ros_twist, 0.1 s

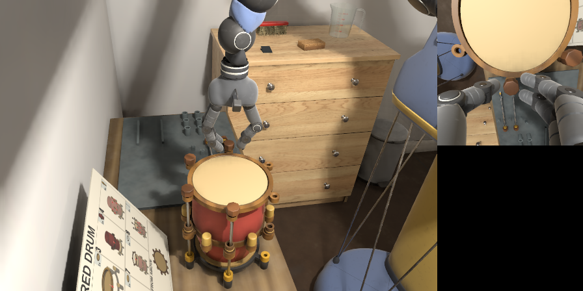R 696 -28 275, 0 0 -100, 98 -20 0, 32, tips 0 -28 177, 15 26 178, -15 26 178. Base. Camera 889 672 782, -19 -79 -58, -98 21 3

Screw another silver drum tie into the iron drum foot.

twist: {linear: {x: 0.000, y: 0.000, z: 0.000}, angular: {x: 0.00, y: 0.00, z: 0.00}}
gripper: {position: 0.027}
thumb: {thumb_x: 0.000, thumb_y: 0.040, thumb_z: -0.001}
index: {index_x: 0.000, index_y: -0.039, index_z: -0.001}
middle: {middle_x: 0.000, middle_y: -0.041, middle_z: 0.001}
cmd_vel: {linear: {x: 0.000, y: 0.000}, angular: {z: 0.00}}
